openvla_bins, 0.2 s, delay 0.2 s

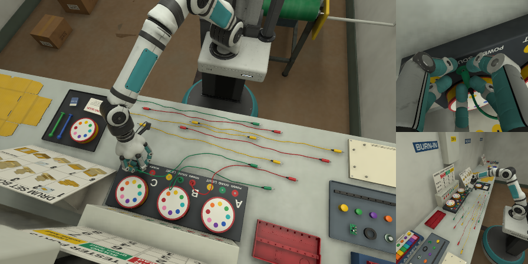R -223 123 782, 10 73 68, 8 68 -73, 25, tips 0 -23 147, 22 -7 146, 11 16 144, -12 16 144, -22 -7 146. Base. Camera 819, -6 -39 -92

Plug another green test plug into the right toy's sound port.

127 132 124 137 128 131 59 128 128 128 128 128 128 129 130 128 127 130 129 128 128 128 128 128 128
